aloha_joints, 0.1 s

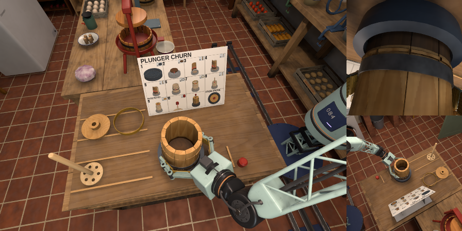R joints -21 59 93 -81 60 147, 961 55 924, 43 -75 -50, 87 50 0, 167. Torso joints 155. Camera 1009 292 1593, -6 -50 -86, -99 16 -2
[-0.374, 1.021, 1.618, -1.421, 1.045, 2.562, 0.95, 0.155]

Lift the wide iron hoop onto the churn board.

[-0.376, 1.012, 1.622, -1.418, 1.046, 2.556, 0.89, 0.155]
